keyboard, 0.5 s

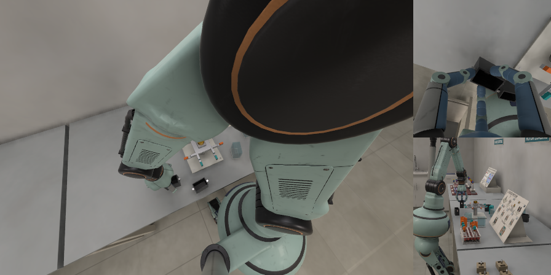R -158 565 118, 1 100 1, 95 -1 32, 33, tips 0 -23 145, 24 12 146, -23 11 145. Base. Camera 665, 0 87 50, 100 0 0

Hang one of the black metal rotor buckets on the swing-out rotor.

> d15 r82 w95 i1 q3 l1 x15
